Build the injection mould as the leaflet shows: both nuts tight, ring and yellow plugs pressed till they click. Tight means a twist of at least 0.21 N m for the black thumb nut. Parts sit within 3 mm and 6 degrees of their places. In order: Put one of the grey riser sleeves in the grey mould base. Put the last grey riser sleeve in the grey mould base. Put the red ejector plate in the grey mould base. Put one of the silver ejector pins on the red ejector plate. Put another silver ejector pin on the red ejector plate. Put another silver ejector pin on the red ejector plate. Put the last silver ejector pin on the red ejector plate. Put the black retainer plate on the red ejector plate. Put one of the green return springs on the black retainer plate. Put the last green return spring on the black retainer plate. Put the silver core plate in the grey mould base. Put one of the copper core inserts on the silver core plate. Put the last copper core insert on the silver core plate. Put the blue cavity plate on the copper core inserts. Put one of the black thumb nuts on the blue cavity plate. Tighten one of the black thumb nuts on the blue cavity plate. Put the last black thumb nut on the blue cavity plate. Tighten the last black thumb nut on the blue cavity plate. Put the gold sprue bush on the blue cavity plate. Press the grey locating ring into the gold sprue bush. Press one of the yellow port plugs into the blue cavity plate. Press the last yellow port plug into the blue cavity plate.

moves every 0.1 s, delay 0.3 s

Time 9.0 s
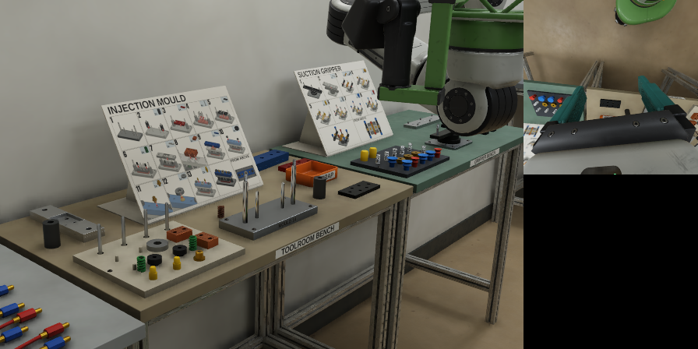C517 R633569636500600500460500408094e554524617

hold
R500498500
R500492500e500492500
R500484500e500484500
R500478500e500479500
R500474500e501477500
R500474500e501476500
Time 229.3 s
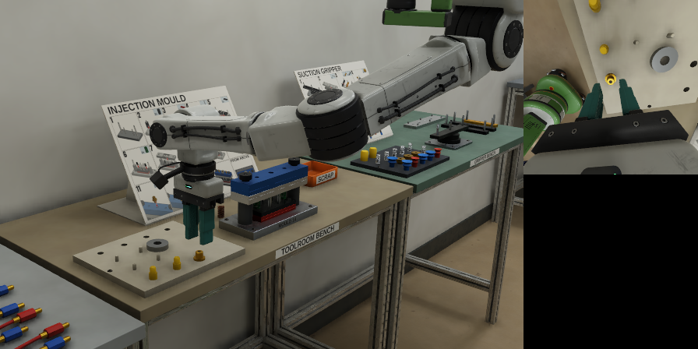C517 R475631554501600500425500566032e532556496

hold
R500501500
R501508500
R501515500500500500475
R501513500
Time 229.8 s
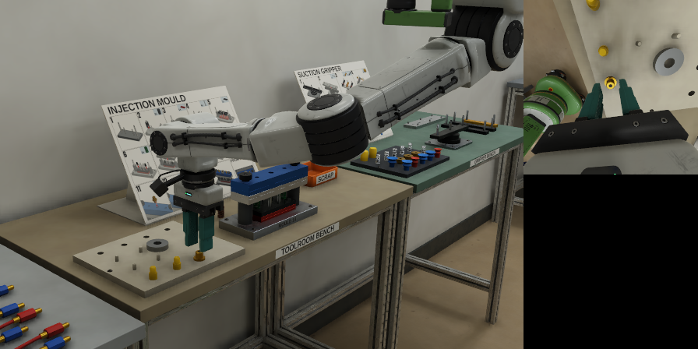C517 R475633554500600500425500566032e532558497

R500506500
hold
hold
hold
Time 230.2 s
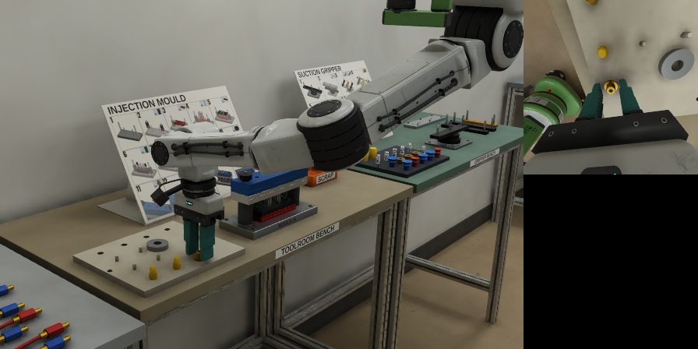C517 R475638554500600500425500566032e533560498

R500500500
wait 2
R500490500
R501480501
R505472503e499485492
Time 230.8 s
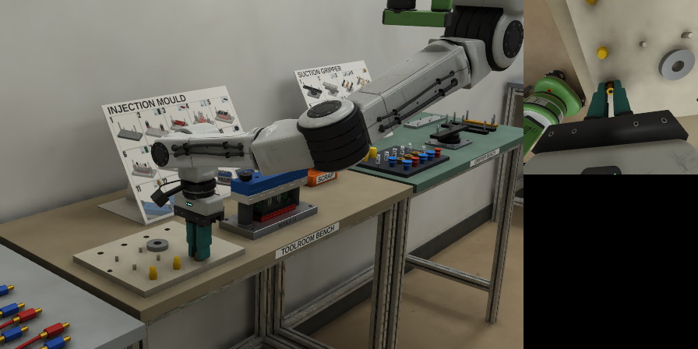C517 R475638554500600500425500566015e533561498

R513471507e500484490
R526474515e502489491
R538478524e503494493
R542480531e500496498
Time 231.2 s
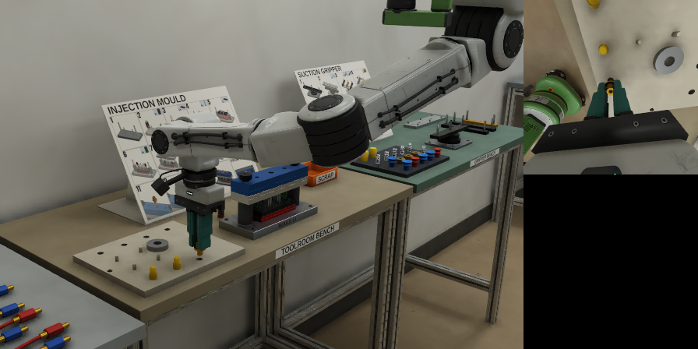C517 R476631554500600500425500566015e533557496

R541481535e495496504
R538480539e489497513
R534479542e485497520
R529479546e481497527
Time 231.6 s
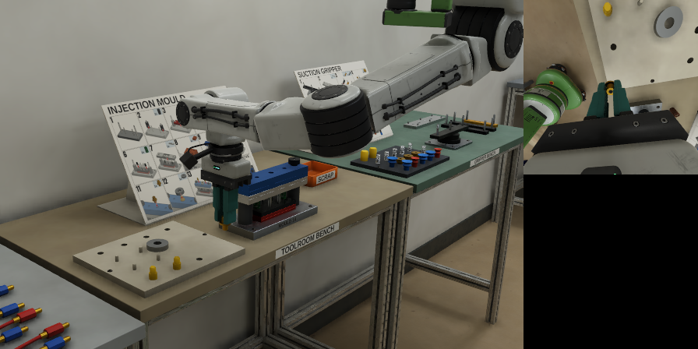C517 R490621564499600500425500566015e533554494

R525480548e478495534
R520480550e477494540
R514479552e478493545
R509480552e480492548
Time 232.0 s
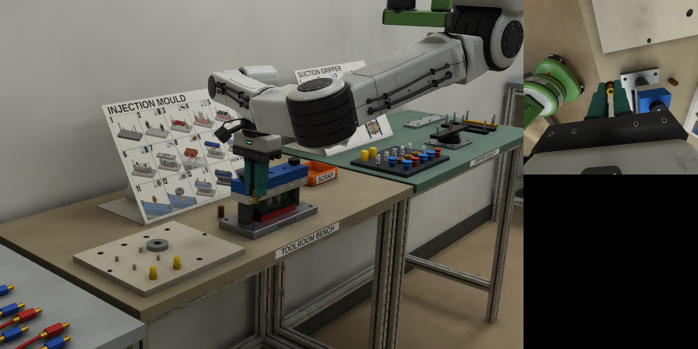C517 R505612581500600500425500566015e527552502

R505483550e483491549
R503490542
R501498531
R499508518
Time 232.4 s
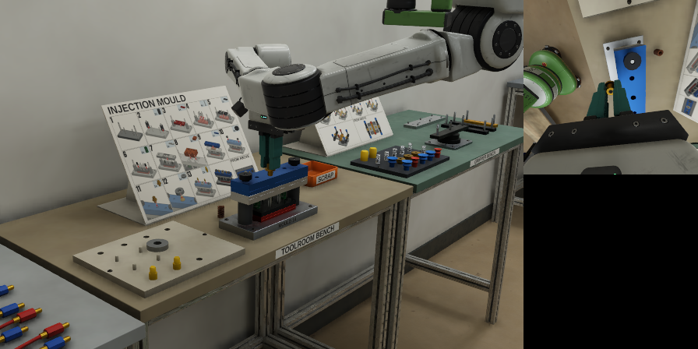C517 R511604603500600499425500566015e518549521

R499515508
R500511502
hold
hold
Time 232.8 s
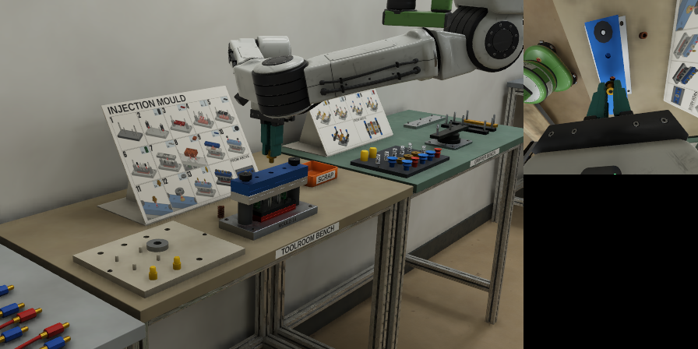C517 R512603617500600499425501566015e514548535

hold
R500506500
R500512500
R500514500
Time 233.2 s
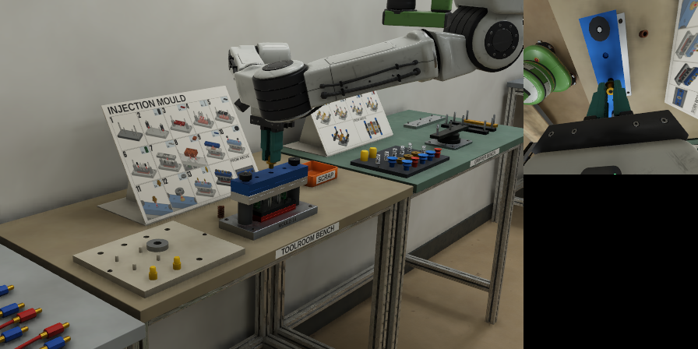C517 R512606618500600500425500566015e515550536

R501512500
R500507500
R500502500
hold
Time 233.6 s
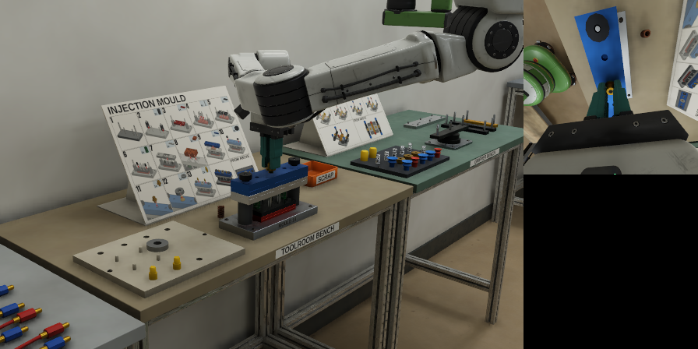C517 R512610618500600500425500567015e515552536

hold
R500500500500500500510
R500500500500500500508
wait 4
R501495500
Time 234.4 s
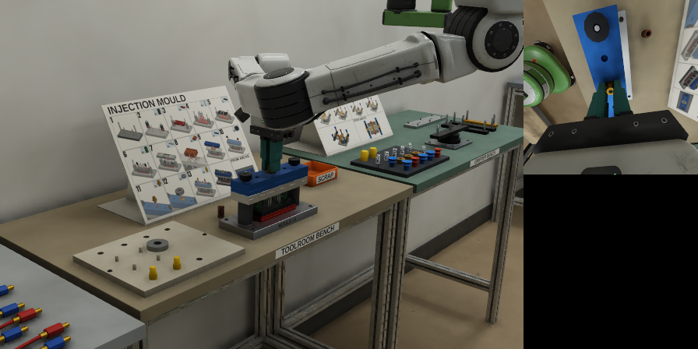C517 R512611618500600500425500566015e516553536

R501485500
R498477499e496486498
R496474496e496483496
R488480489500500500540
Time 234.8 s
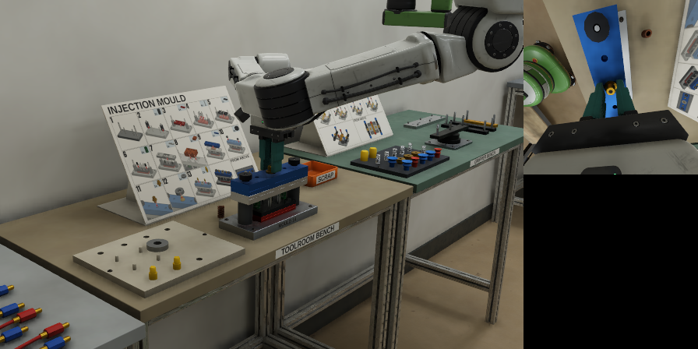C517 R512611618500600500425500566023e516553536

R477492480500500500540
R466503471500500500540
R460509466500500500538
R458511463e506499475
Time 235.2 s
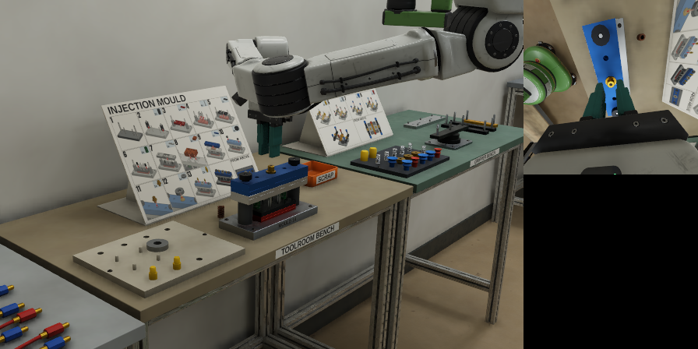C517 R510601616500600500425500566023e514547534

R457511463e506498478
R456510463e506499481
R456511463e505501486
R457511462e504501489
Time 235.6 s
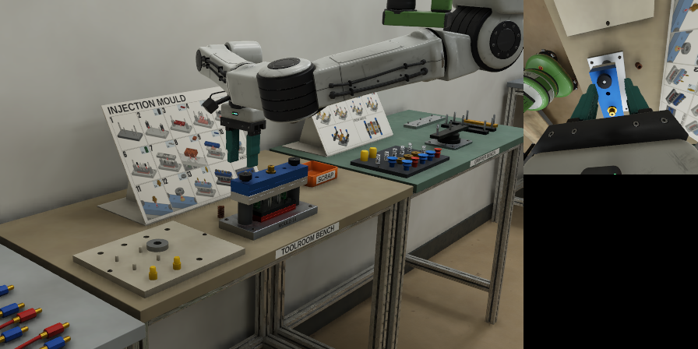C517 R493604602500600500425500566053e517547523

R457510463e503499492
R457510464
R457510464
R464513469
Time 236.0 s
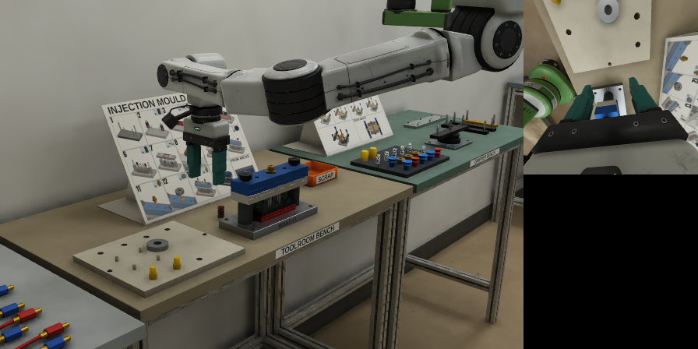C517 R474609586500600500425500566064e519547517

R473518477
R484528487
R493540495
R498542500e502517511
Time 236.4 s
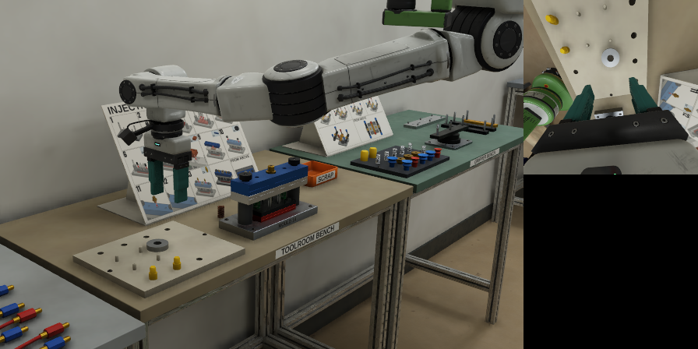C517 R456614571501600500425500566064e519548517

R500534501
R501520500
R501509501
hold
